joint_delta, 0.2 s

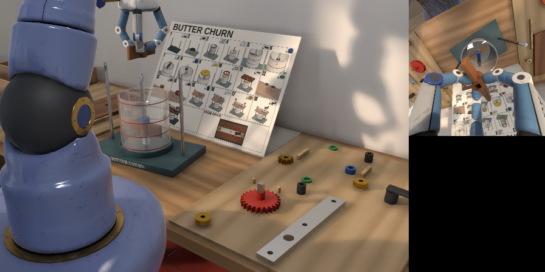R joints -20 22 17 89 -7 70 -1, 458 256 255, 0 -1 -100, 77 63 -1, 17, tips 0 -16 132, 17 9 132, -13 7 132. Torso joints 584. Base. Camera -221 -488 475, 70 59 -39, 64 -77 -1

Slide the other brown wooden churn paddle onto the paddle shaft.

R496508500514499477505485t500503498i492496496m507497495 B500500500
